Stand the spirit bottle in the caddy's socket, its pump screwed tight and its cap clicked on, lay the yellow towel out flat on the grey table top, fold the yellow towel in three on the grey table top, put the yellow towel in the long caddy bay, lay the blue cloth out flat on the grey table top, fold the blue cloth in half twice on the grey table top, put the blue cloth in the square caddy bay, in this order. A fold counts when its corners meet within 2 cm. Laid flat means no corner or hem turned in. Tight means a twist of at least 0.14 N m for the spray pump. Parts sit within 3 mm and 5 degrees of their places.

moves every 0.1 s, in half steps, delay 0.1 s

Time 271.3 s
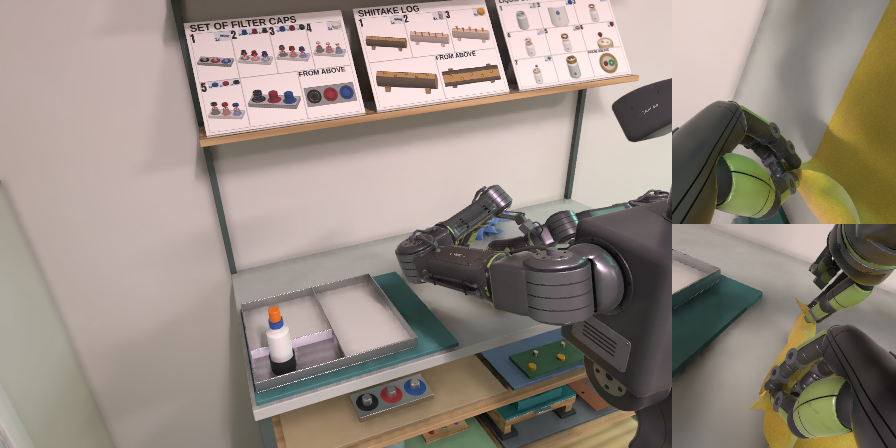C524 R588651490453587485457492590000t518549620i526556626m502548622r490543556l478542551e693617496 L574651522458590486514491401000t516457622i524443625m506445624r490457556l478458551e537613455

R554522515493500524500 L554522515494500523500
R551526512493500524500 L551526512494500523500
R549528511493500524500 L551528512495500521500
R545534509494500520500 L547532511495500518500
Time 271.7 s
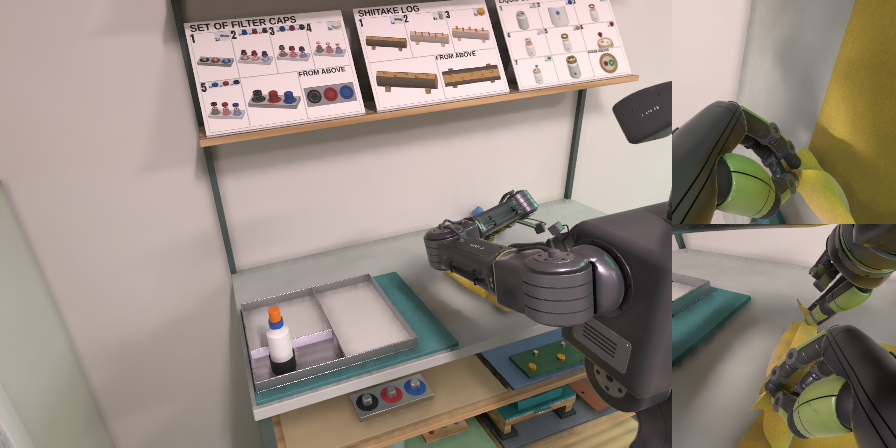C524 R599655493438576481458489590000t517549620i526555626m502548622r490543556l478542551e714623488 L585655526443580481516488402000t516457622i524443625m506445624r490457556l478458551e553612463

R542536509494500517500e557524450 L544534511496502515500
R537532509497500514500e547526451 L539532509497502511500
R534528509497500511500e539522454 L535526508498500510500
R527520505497500508500 L528518506498500507500
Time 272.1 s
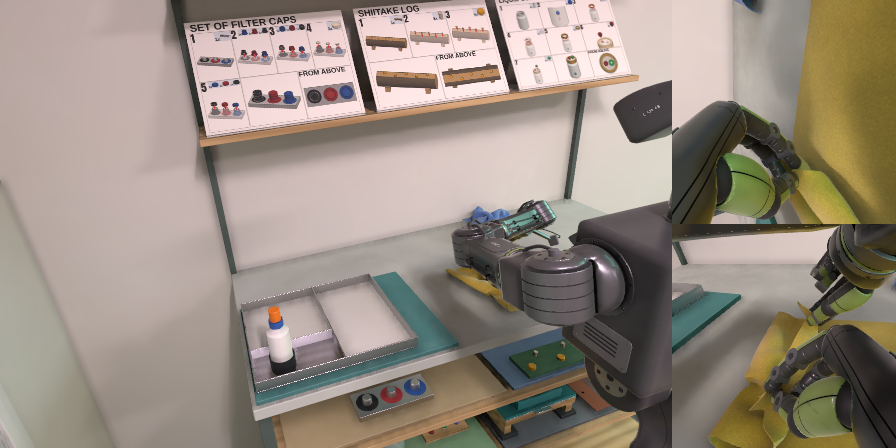C524 R608662495429567478460487591000t517549620i526555625m502548622r490543556l478542551e727628478 L595662528435573479517487402000t516457622i524443625m506445624r490457556l478458551e569614466

R520514503498502507500 L520512506499500504500
R510506502
R503500500499500501500 L500500497
hold
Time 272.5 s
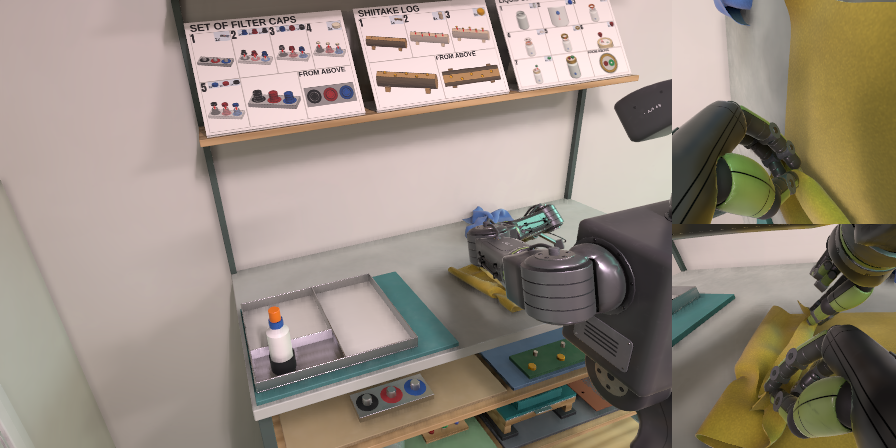C524 R612665496427564478461487591000t517549620i526555625m502548622r490543556l478542551e731630472 L598665530433570478518486403000t516457622i524443625m506445624r490457556l478458551e578615466

R497498497
hold
hold
R497498497
R496498496 L497498497
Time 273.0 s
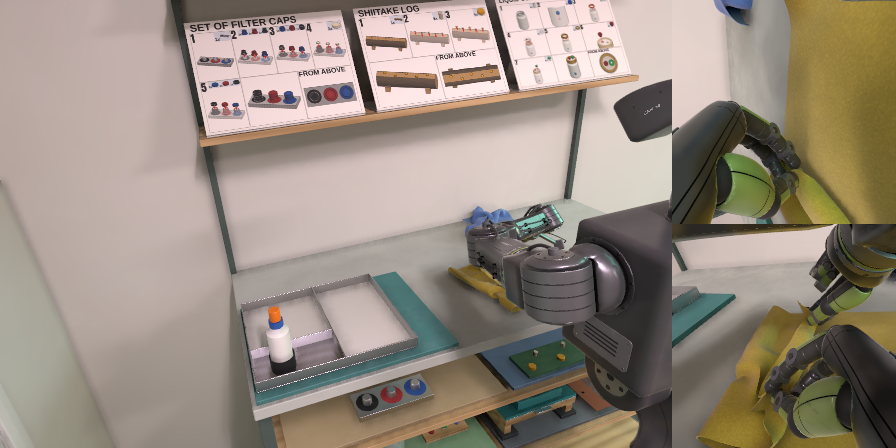C524 R612665496427564477460487591000t517549620i526555625m502548622r490543556l478542551e731630472 L598665530433571478518486403000t516457622i524443625m506445624r490457556l478458551e577615466

R496498496
hold
hold
hold
R497490497e500506497 L496488496
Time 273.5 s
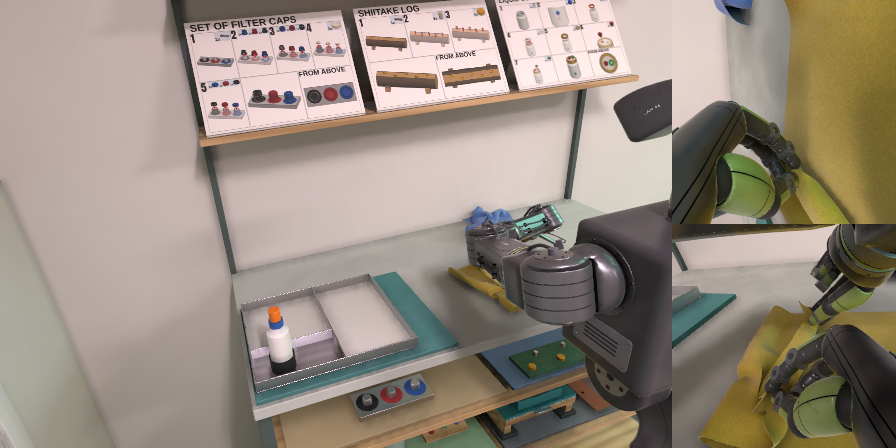C524 R611665496427564477460487591000t517549620i526555625m502548622r490543556l478542551e731630472 L598665529433571478518486402000t516457622i524443625m506445624r490457556l478458551e577615466

R493480496501500501500 L492476494501502501500
R486470491500500503500e494510500 L487468493
R482464490500500503500e490514498 L485464493
R478462488500500503500 L480460491
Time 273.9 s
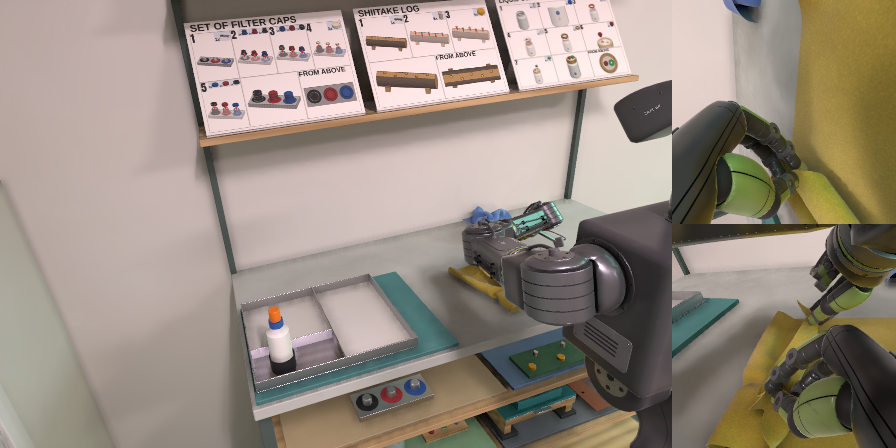C524 R610661496426563477461487591000t517549620i526555625m502548622r490543556l478542551e730632472 L597661529432570479517487402000t516457622i524443625m506445624r490457556l478458551e574614467

R472460488e479514510 L475460488
R466458488 L471462487
R462460487 L468464487e460472499
R458464485501500501500 L463468485501498501500e460464499
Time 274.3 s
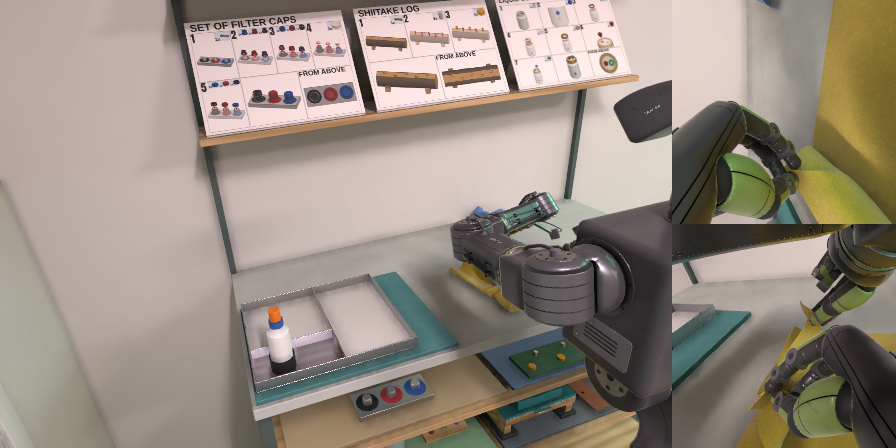C524 R604653493425562477461487591000t517549620i526555625m502548622r490543556l478542551e726635474 L592653527432570479516487402000t516457622i524443625m506445624r490457556l478458551e567610467

R456474484 L459472484
R455484482 L455480482
R452492482500500500500 L452492479499500499500
R452498482 L454496478
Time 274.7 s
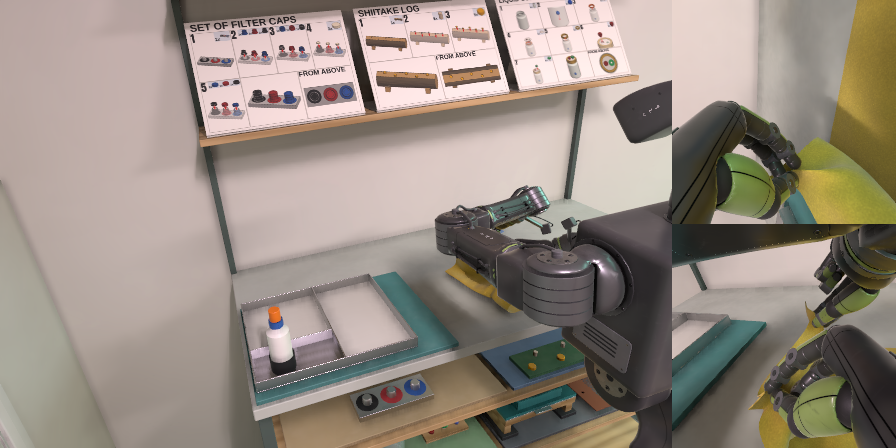C524 R595648490425562477461486591000t517549620i526555625m502548622r490543556l478542551e716638478 L583648524432570479517488402000t516457622i524443625m506445624r490457556l478458551e558605466

R458504482 L461500482
R482516490 L485512493
R506526500 L510524502e511508503
R521534507 L530534508
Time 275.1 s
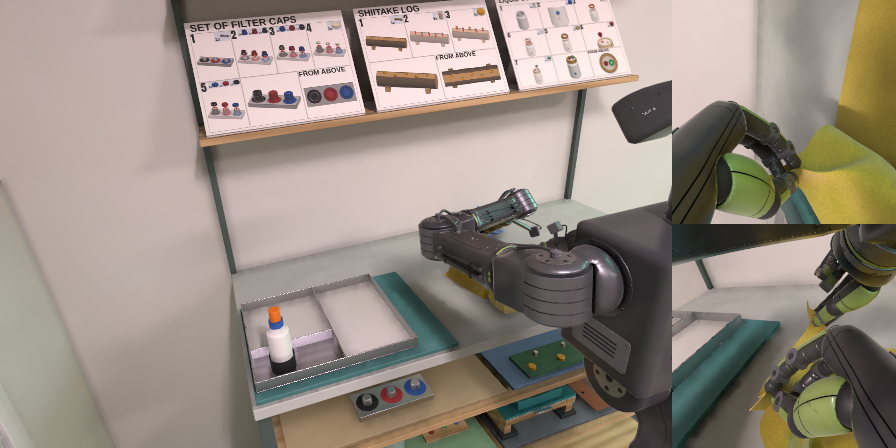C524 R587649488425562477461486591000t517549620i526555625m502548622r490543556l478542551e708642479 L576649521432571479517488402000t516457622i524443625m506445624r490457556l478458551e550606464

R528536509 L535538510
R531534509e536502474 L537538509
R530534508e532510467 L535532510
R528528506e529514467 L532528510
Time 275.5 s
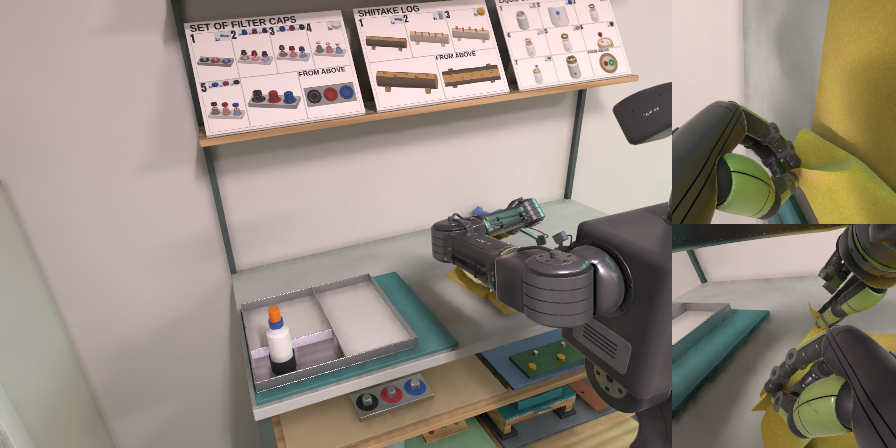C524 R593657490425562477461486591000t517549620i526555625m502548622r490543556l478542551e714644475 L583657523432570479517487402000t516457622i524443625m506445624r490457556l478458551e558610465

R528524506e526512469 L530524508
R523518506 L523518506e528520500
R517514506e514504483 L515512504
R507508502 L507508502
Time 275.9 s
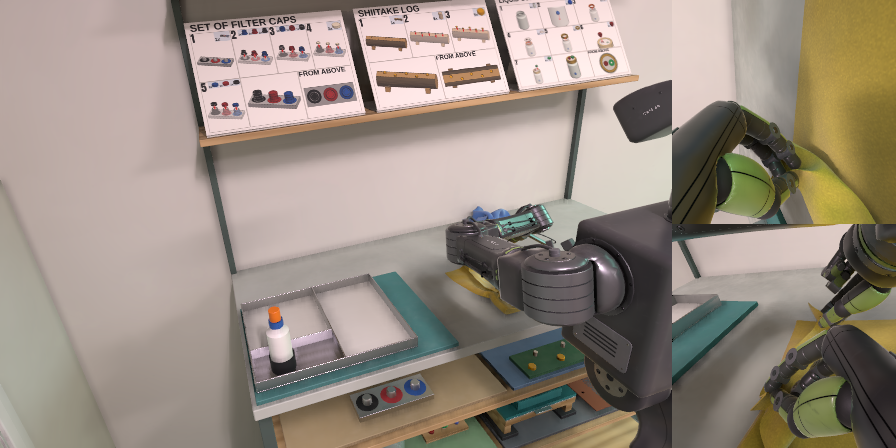C524 R599662492425562477461486591000t517549620i526555625m502548622r490543556l478542551e720646469 L589663526432570479517487402000t516457622i524443625m506445624r490457556l478458551e566613466

R501500499 L501500499
hold
hold
R501494499 L503494500
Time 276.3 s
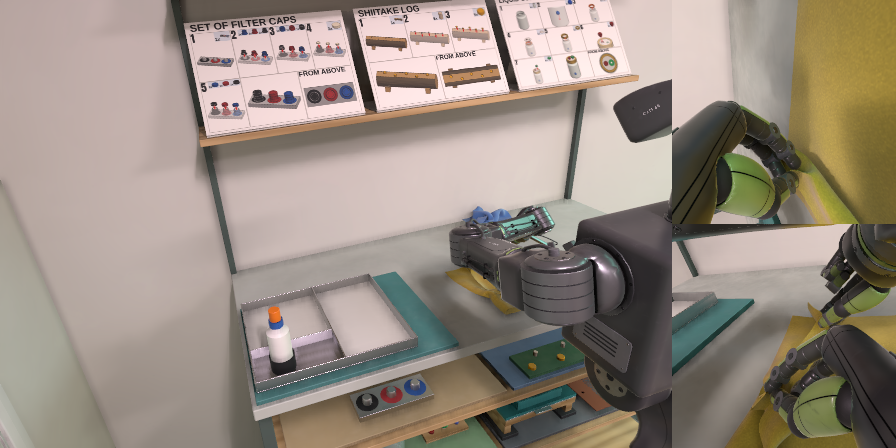C524 R600664492425562477461486591000t517549620i526555625m502548622r490543556l478542551e721646467 L590664526432570479517487402000t516457622i524443625m506445624r490457556l478458551e567614466

R506492500e504502496 L508490503501500499500
R510492502 L511488503
R510494502e507502493 L511490503
R510490502 L511490503
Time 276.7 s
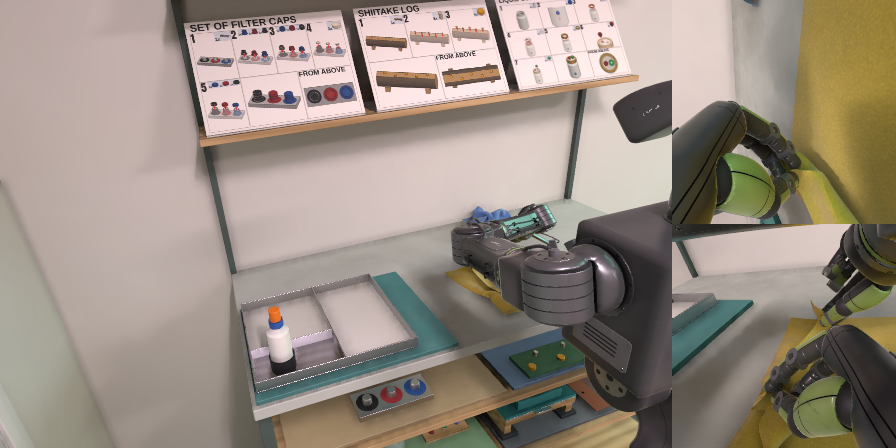C524 R601663493425562477461486591000t517549620i526555625m502548622r490543556l478542551e722646467 L592663527432571479517488402000t516457622i524443625m506445624r490457556l478458551e569613466

R507492499 L513490502
R503494500
hold
hold
